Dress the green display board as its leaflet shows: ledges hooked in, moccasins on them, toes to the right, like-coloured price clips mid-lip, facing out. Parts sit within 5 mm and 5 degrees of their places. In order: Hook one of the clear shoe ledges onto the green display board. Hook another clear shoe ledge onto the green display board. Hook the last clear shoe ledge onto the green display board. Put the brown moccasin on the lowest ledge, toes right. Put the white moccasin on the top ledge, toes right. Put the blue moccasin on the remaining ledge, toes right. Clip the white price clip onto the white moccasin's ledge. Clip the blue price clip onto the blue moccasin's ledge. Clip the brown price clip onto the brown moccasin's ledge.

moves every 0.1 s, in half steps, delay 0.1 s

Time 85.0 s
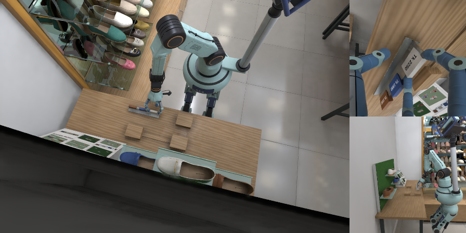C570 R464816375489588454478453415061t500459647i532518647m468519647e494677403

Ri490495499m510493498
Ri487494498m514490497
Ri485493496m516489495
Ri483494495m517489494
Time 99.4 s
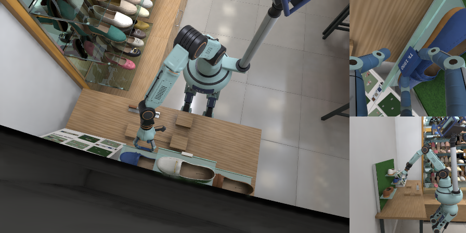C570 R458780307489587451480450416055t500459647i530512647m469511646e514673387

R500506498
R500508500
R502508500502500500500
R500510500
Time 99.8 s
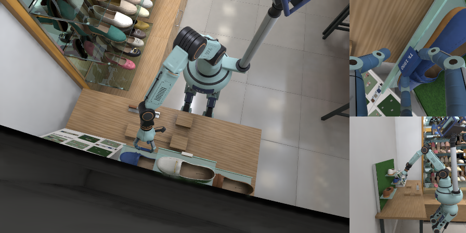C570 R458782306489587451480450416055t500459647i530512647m469511646e513674386

R500512500
R500512500
R500510500
R500508500
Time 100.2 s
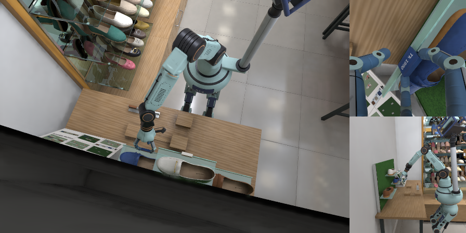C570 R458784306489587452480451415055t500459647i530512647m469511646e512675385

hold
hold
Ri508505500m492505500
Ri513507500m487507500
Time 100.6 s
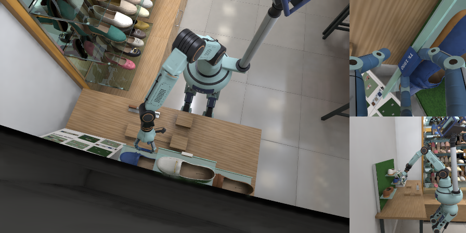C570 R458785306489587452480451415055t500459647i530512647m469511646e512675384

Ri513507499m487507499
Ri510507499m490507499
Ri500503500m501504500
Ri495501500m506502501
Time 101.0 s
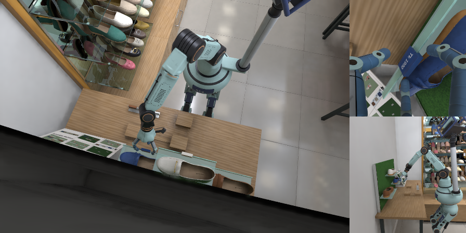C570 R458785306489587452480451415075t500459647i543520646m457519645e512675384

Ri494500500
Ri495500500m505500501
hold
hold
